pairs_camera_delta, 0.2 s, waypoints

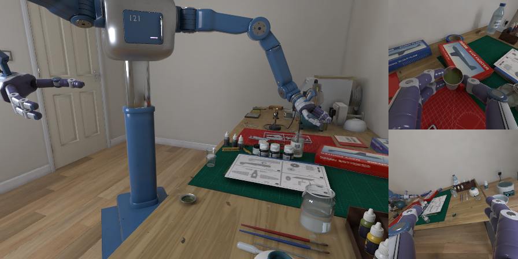R -312 -77 512, 97 22 -14, -24 54 -81, 121, tips 0 -69 146, 12 69 147, -12 69 147. L 548 -26 959, 39 71 -58, -89 12 -45, 27, tips 0 22 145, 12 -23 146, -12 -21 145. Camera 1086, 0 -97 -26

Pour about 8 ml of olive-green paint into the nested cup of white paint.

R: position x=+35 y=+13 z=+28 rotation rx=-2.7 ry=-7.2 rz=+1.1 grip=-9 thumb thumb_x=+0 thumb_y=+2 thumb_z=-1 index index_x=+0 index_y=-3 index_z=-1 middle middle_x=+0 middle_y=-3 middle_z=-1 | L: position x=-40 y=-1 z=+4 rotation rx=+0.1 ry=+0.2 rz=+0.3 grip=-15 thumb thumb_x=+0 thumb_y=-10 thumb_z=-3 index index_x=+0 index_y=+10 index_z=-3 middle middle_x=+0 middle_y=+7 middle_z=-2
